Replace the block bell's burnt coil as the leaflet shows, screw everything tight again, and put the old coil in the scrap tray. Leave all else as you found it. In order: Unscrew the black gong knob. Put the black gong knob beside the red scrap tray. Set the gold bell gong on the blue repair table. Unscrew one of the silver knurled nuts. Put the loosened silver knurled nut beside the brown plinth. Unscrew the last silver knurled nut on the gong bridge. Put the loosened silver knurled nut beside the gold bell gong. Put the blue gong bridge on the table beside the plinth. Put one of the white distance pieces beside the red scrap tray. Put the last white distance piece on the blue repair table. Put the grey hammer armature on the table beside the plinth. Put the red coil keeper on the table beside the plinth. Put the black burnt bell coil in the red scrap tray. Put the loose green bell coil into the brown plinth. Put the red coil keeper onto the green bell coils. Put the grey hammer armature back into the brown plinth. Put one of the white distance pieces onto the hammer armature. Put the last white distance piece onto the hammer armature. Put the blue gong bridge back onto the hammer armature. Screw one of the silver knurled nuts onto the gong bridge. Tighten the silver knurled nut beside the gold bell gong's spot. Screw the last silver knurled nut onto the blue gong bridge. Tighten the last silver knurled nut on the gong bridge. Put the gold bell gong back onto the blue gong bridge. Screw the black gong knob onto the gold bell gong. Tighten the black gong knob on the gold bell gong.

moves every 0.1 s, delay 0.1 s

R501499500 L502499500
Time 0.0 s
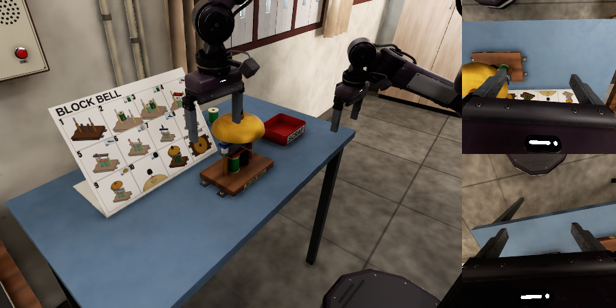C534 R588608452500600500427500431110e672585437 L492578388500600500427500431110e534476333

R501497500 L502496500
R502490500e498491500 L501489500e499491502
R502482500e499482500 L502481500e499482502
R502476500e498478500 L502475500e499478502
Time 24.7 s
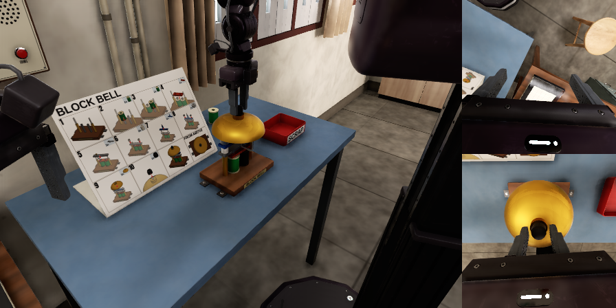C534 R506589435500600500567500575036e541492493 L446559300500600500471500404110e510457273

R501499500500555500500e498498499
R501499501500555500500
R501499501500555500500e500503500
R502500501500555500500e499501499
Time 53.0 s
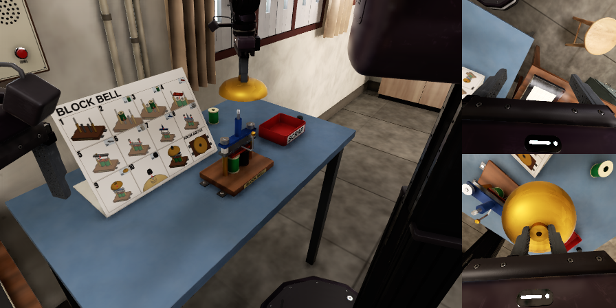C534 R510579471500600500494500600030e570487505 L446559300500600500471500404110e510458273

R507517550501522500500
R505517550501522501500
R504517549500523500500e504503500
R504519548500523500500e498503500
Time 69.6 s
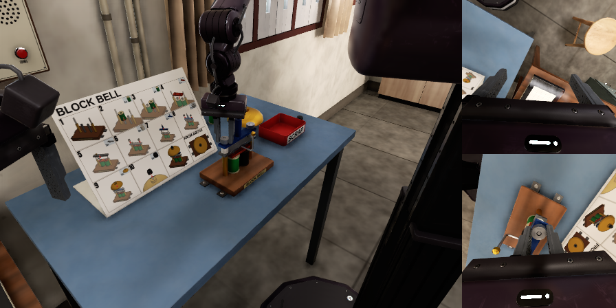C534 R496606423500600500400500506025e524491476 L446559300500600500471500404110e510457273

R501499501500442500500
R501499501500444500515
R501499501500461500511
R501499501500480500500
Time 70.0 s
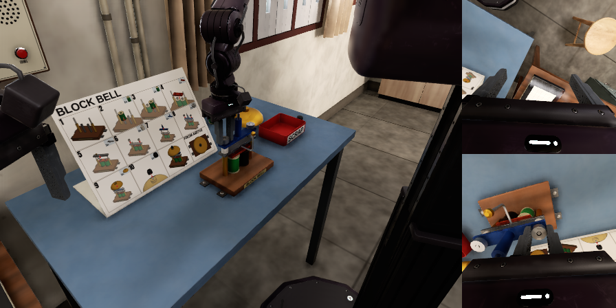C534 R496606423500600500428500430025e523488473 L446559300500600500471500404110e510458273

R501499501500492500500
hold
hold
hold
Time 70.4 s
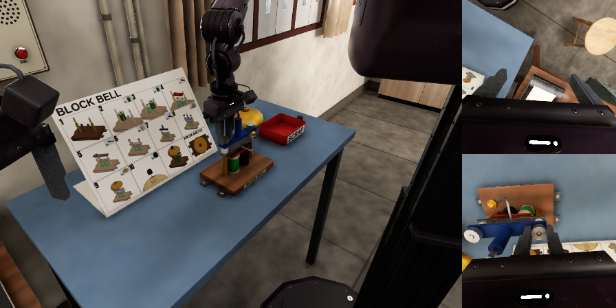C534 R496606423500600500437500423025e522486472 L446559300500600500471500404110e510458273

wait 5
R502500501
hold
R502500500
hold
hold
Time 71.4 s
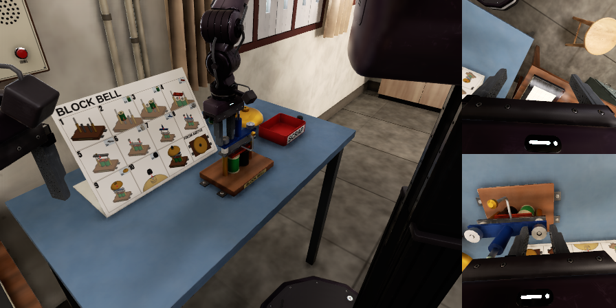C534 R496606423501600500437500423036e522486472 L446559300500600500471500404110e510458273

R502499501500523501500
R502500501500546501500
R501500501500554500500
R501500501500554500500
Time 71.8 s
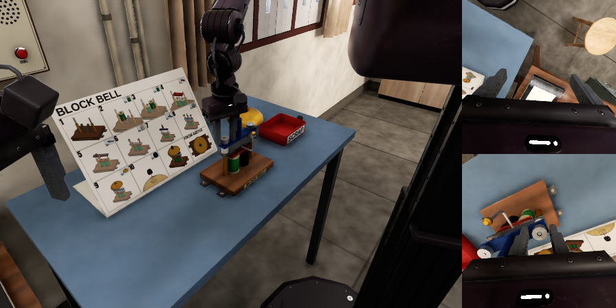C534 R496606423500600500409500458036e523489475 L446559300500600500471500404110e510458273

R501499501500555500500
R501499500500555500500
R501500500500555500500
R502500501500554500500e504512503
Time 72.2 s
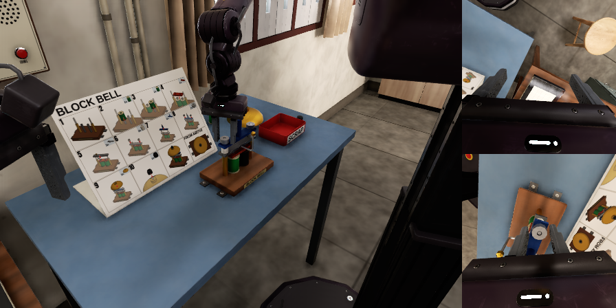C534 R496606423500600500408500539036e526496478 L446559300500600500471500404110e510458273

R502499501500554500500
R501500500500555500500
R501500501500555500500
R501499500500554500500
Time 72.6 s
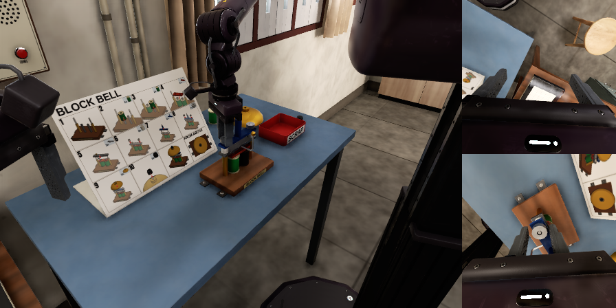C534 R496606423500600499467501594036e529502480 L446559300500600500471500404110e510457273

R502500501501554500500
R502500501501555500500e503510501
R502499500500555501500
R502499500500555500500
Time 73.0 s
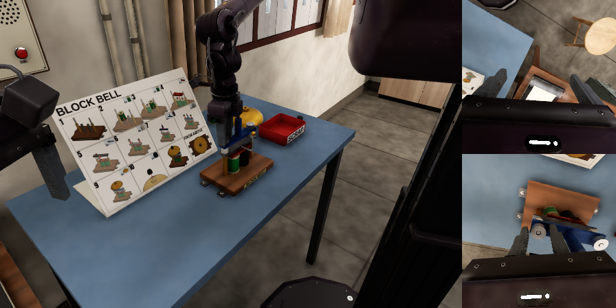C534 R496606424500600500548500588036e531508482 L446559300500600500471500404110e510458273

R501499501500554500500e501505499
R501500501500554500500e498499498
R501500500500555500500e499502498
R501499500500555500500e498500498
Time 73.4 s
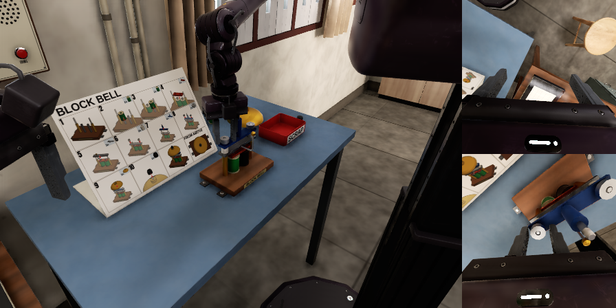C534 R496606424500600500597500524036e532510482 L446559300500600500471500404110e510458273

R501499501500555500500
R501499501500554500500e499500499
R502500501500554500500e498499498
R501499500500555500480e499500499
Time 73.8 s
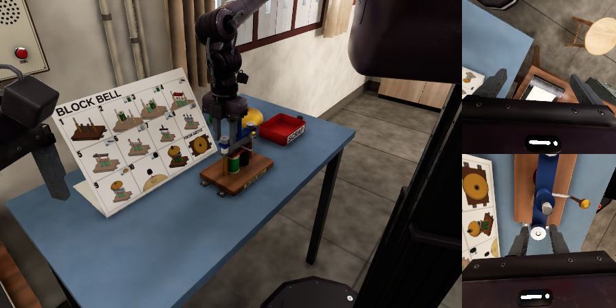C534 R496606424500600500583500444036e533511482 L446559300500600500471500404110e510458273

R501500501500555500500e499502498
R501500501500550500500e498498499
R502499501500531500500
R502499500500507500500
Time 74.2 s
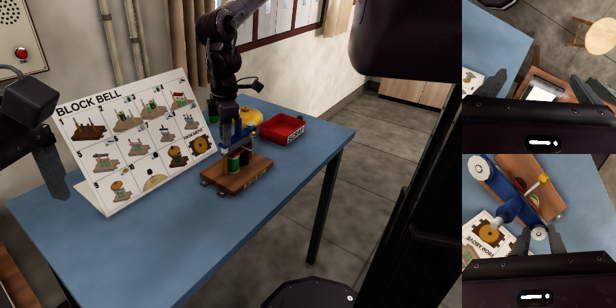C534 R496606424500600500522500402025e532511482 L446559300500600500471500404110e510458273

R502499500500477500500
R502499500500453500500e494488498
R502499500500443500500
R502499500500441500500
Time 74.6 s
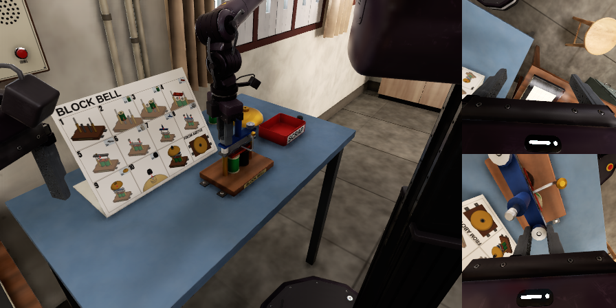C534 R496606424500600500561500421025e531508482 L446559300500600500471500404110e510458273

R502499499500441500500
R502499499500441500500
R502499499500442500500
R502499500500441500500
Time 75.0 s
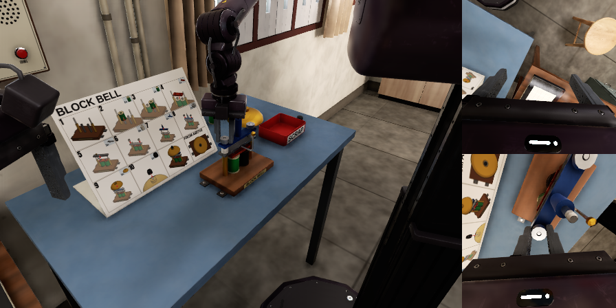C534 R496606424500600500600500498025e529503481 L446559300500600500471500404110e510458273

R503499500500441500500e493485494
R503499500500441500500
R503499500500441500500
R503499500500441500500e492482491
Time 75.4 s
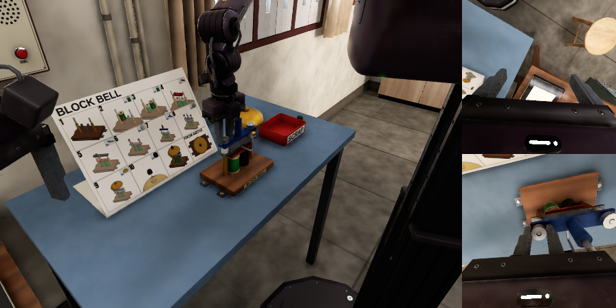C534 R496606424500600500564500577025e527497479 L446559300500600500471500404110e510458273

R503499500500441500500
R503499500500442500500e495492494
R503499500500442500500e498500498
R503499500500441500500e499502499
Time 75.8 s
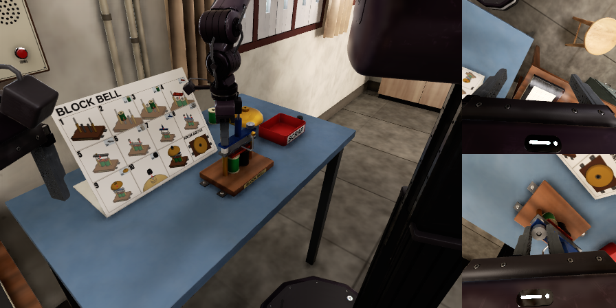C534 R496606424500600500480500598025e524491476 L446559300500600500471500404110e510458273

R503499500500441500500e498500498
R503498500500441500500e499501499
R503498500500441500500e499502499
R503498500500442500500e499500499
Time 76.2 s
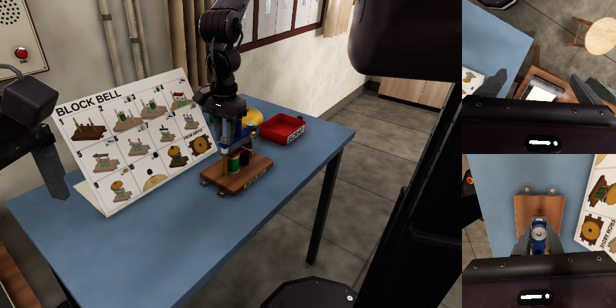C534 R496606423500600500411500546025e524491476 L446559300500600500471500404110e510457273

R503499501500442500500e499501499
R503499501500441500500e498498497
R502499501500441500500
R502498501500445500514
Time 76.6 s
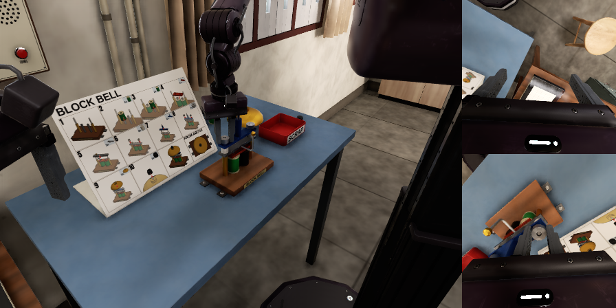C534 R496606423500600500409500459025e524490475 L446559300500600500471500404110e510458273

R502499501500461500511
R502499501500480500500
R502499501500492500500
hold
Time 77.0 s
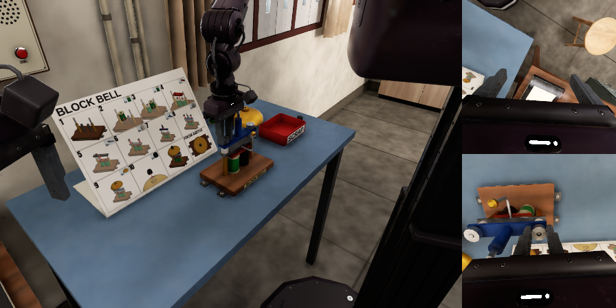C534 R496606423500600500439500421026e522486473 L446559300500600500471500404110e510458273

hold
R501499500
hold
hold
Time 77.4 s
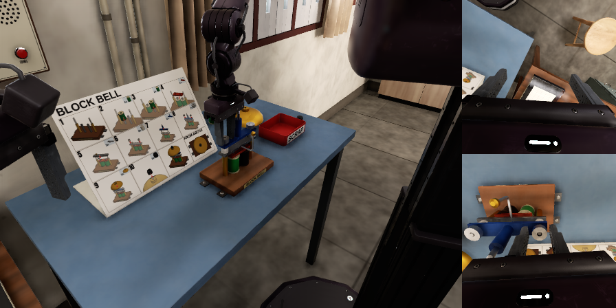C534 R496606423500600500440500420036e522486472 L446559300500600500471500404110e510458273

hold
hold
R501499501500523501500
R501499501500547501500
R501500501500555500500
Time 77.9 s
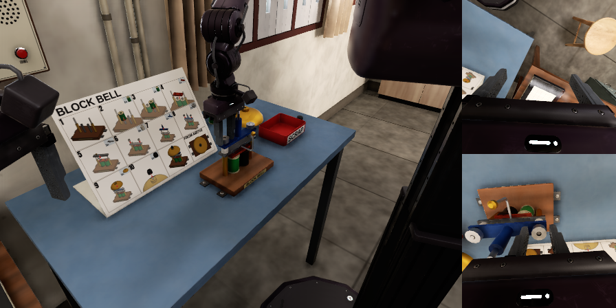C534 R496605423500600500429500430036e523487473 L446559300500600500471500404110e510458273

R500500501500555500500
R501499501500555500500
R501499501500554500500
R501500501500554500500
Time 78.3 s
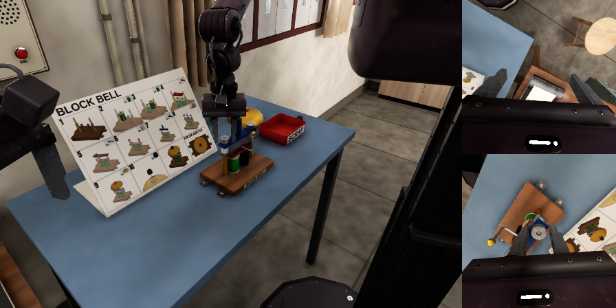C534 R496605424500600500400500506036e525494477 L446559300500600500471500404110e510458273

R502500501500555500500
R502499500500555500500e505512504
R501499500500555500500
R501500501500555501500
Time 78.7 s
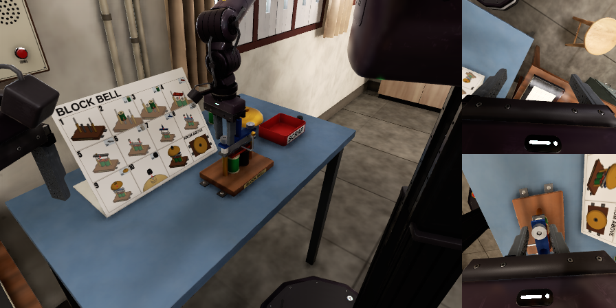C534 R496605424501600500437501578036e528501480 L446559300500600500471500404110e510458273

R502501501501555500500
R501500500500555500500
R501499500500555500500e503511500
R502499501500555500500
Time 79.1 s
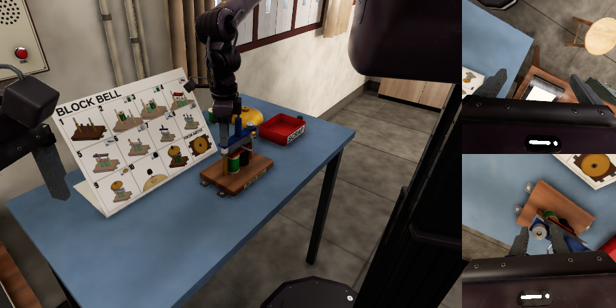C534 R496606423500600500516500599036e531507482 L446559300500600500471500404110e510458273

R502500500500555500500
R502500501500554500500e500504498
R501499501500554500500e498498498
R501499501500555500500e497497498
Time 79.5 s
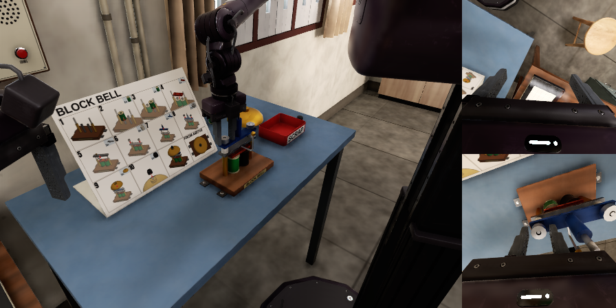C534 R496606424500600500584500554036e532510482 L446559300500600500471500404110e510458273

R502500500500555500500e498500498
R501499500500555500500e499502498
R502499501500555500500e498499498
R502500501500555500500
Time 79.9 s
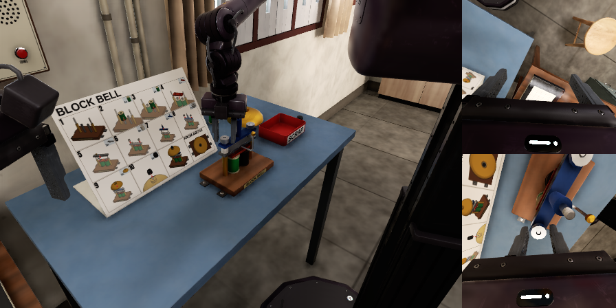C534 R496606423500600500596500473036e532510482 L446559300500600500471500404110e510458273

R501499500500555500480e498500498
R502500501500555500500e498499498
R501500500500551500500
R502500500500532500500
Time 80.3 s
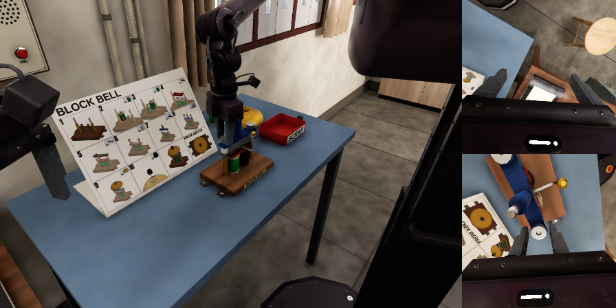C534 R496606424500600500544500410036e532510482 L446559300500600500471500404110e510458273

R501499501500507500500
R501499501500477500500
R501499500500453500500e494489498
R501499500500443500500
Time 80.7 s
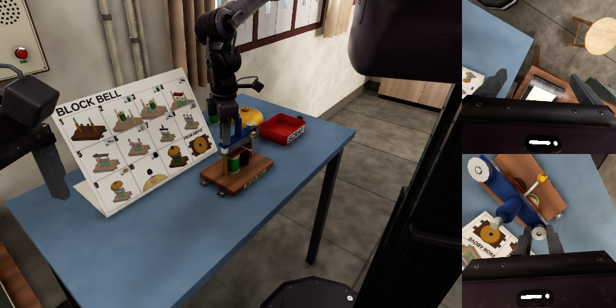C534 R496606424500600500533500406025e533511482 L446559300500600500471500404110e510458273

R501499500500441500500
R501499500500441500500e493487496
R501499500500441500500
R501499500500441500500e493485496
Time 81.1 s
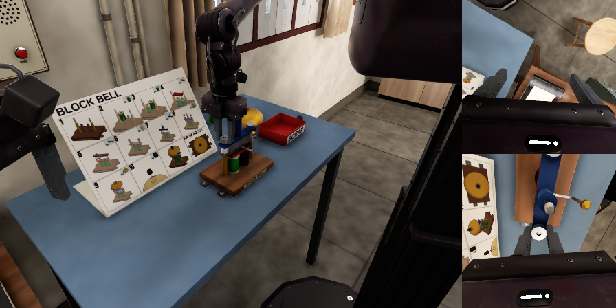C534 R496606424500600500594500465025e530505481 L446559300500600500471500404110e510458273

R502499500500441500500
R502499500500441500500
R502499500500442500500e493483494
R502499500500442500500
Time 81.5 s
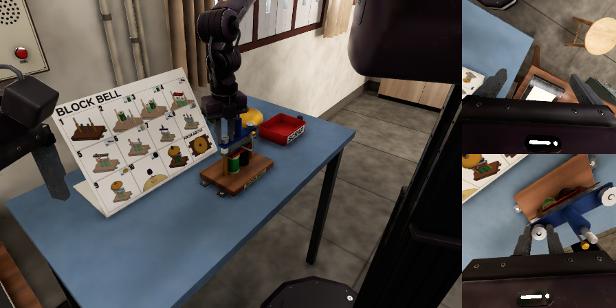C534 R496606424500600500586500552025e528499480 L446559300500600500471500404110e510458273

R502499500500441500500
R502499500500441500500
R502500500500441500500
R502500500500441500500e496494495
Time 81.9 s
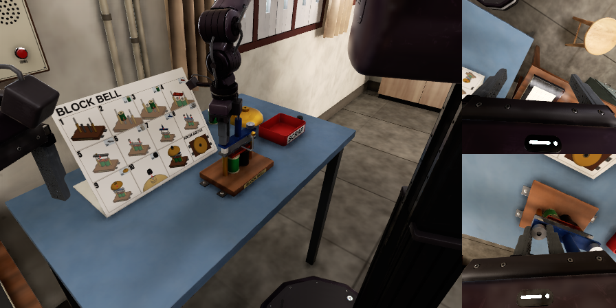C534 R496606424500600500513500599025e525492477 L446559300500600500471500404110e510458273

R502500501500441500500e499502499
R502500501500442500500e499503499
R502500501500442500500e498501497
R502500501500441500500e499502499
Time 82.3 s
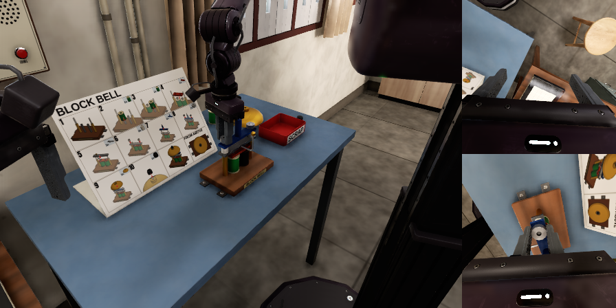C534 R496606424500600500431500572025e524491476 L446559300500600500471500404110e510457273

R502500501500441500500e499502499
R502500501500442500500e499502499
R502500501500442500500
R502499501500441500500
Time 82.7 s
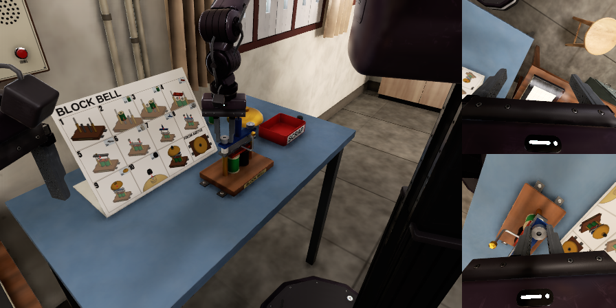C534 R496605423500600500400500492025e524491476 L446559300500600500471500404110e510458273

R502499501500444500515
R501499501500461500511
R501499501500480500500
R501499500500493501500
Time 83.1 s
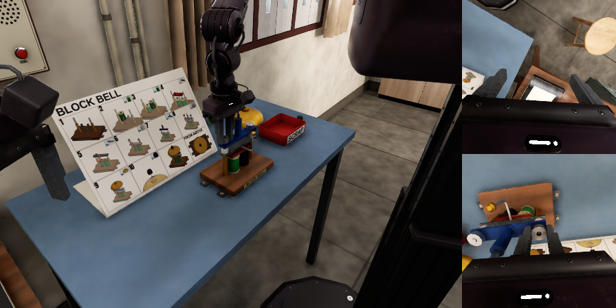C534 R496605423500600500434500424025e522485472 L446559300500600500471500404110e510458273

hold
R501499501500500500500
hold
hold
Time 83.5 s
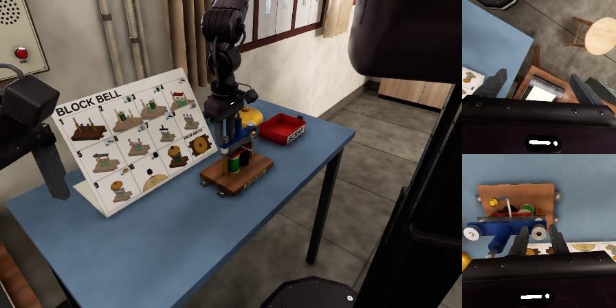C534 R496605424500600500440500420036e522485472 L446559300500600500471500404110e510458273

hold
R502500500500523500500
R502500501500546500500
R502500502500554500500
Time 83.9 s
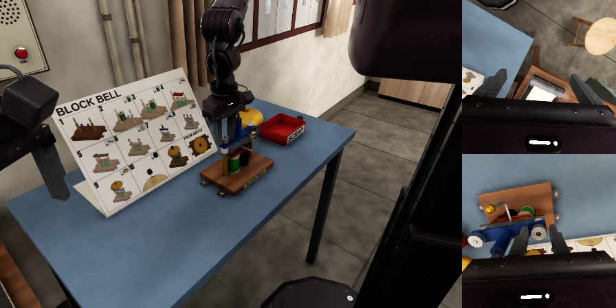C534 R496605423500600500422500437036e522486473 L446559300500600500471500404110e510458273

R501499501500555500500
R501499500500555500500
R501499500500555501500
R501500500500555501500
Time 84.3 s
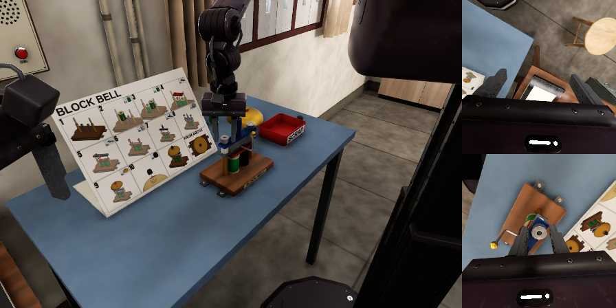C534 R496605424500600500401500516036e525493477 L446559300500600500471500404110e510458273

R501500501500555500500
R501500501500555500500e504513503
R502499501500555500500
R501499501500555500500
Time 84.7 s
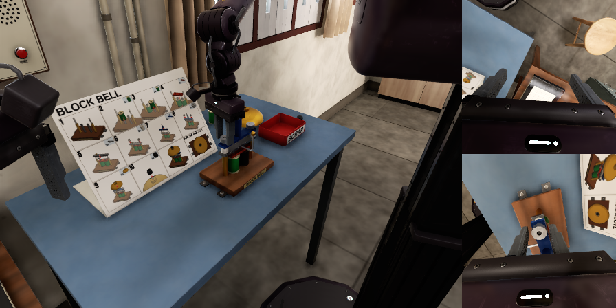C534 R496605424500600500446500584036e528500480 L446559300500600500471500404110e510458273

R501500501500555500500
R502500501500555500500
R502499501500555500500e503511500
R502499500500554500500
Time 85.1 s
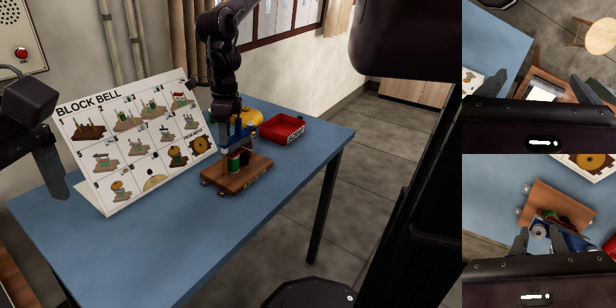C534 R496605424500600500526500596036e531506482 L446559300500600500471500404110e510458273

R501500500500555500500
R501500501500555500500e502508499
R501500501501555500500e498500498
R501499501500555500500
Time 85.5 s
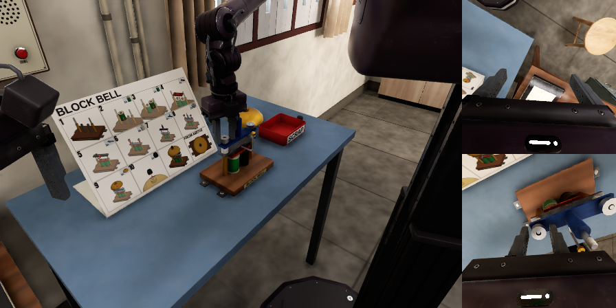C534 R496605424500600500589500545036e533510482 L446559300500600500471500404110e510458273

R501499500500555500500e498498499
R502499500500555500500
R502499500500555500500e497496498
R503500501500555500500
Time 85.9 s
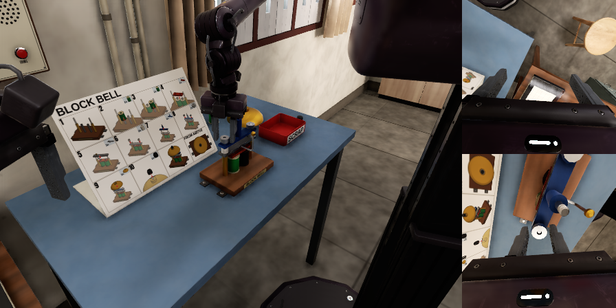C534 R496605423500600500593500463036e532510482 L446559300500600500471500404110e510458273

R500499501500555500480e499500499
R501500501500555500500e498500498
R501499500500551500500e497497498
R502500500500532500500
